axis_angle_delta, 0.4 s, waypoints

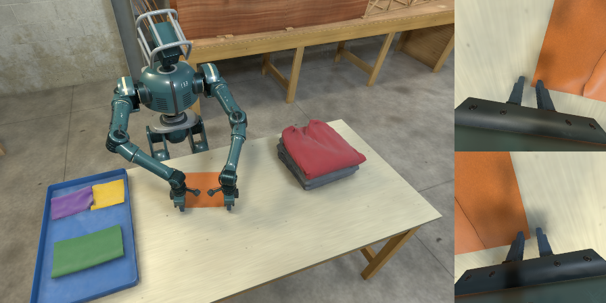R 533 -88 816, -1 0 -100, 96 -29 -1, 25. L 603 126 817, -1 1 -100, -96 29 1, 24. Base. Camera 1325 -137 1938, -67 24 -70, 33 94 0

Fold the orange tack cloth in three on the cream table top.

right position: 0.0 0.0 -0.6
left position: 0.0 0.0 -0.8
base: 0.0 0.0 0.0
